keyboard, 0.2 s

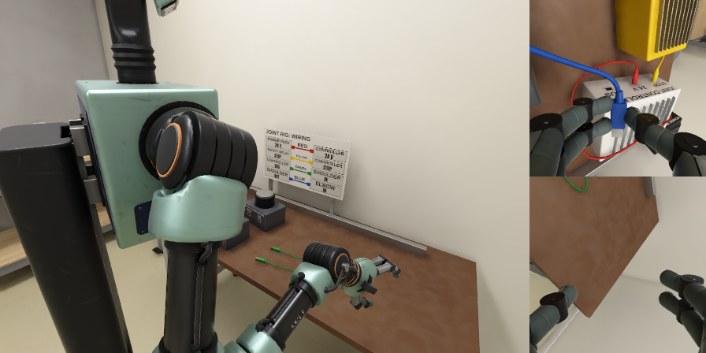R 296 482 478, 71 61 35, 55 -79 27, 80, tips 0 -48 146, 12 48 147, -12 48 146. L -217 537 1121, -22 81 54, -60 -55 58, 9, tips 0 14 145, 12 -12 146, -12 -12 145. Base. Camera 717, 1 38 93, 100 -2 0

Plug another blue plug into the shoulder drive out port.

L> a1 f4 w19 k2 q1 x9
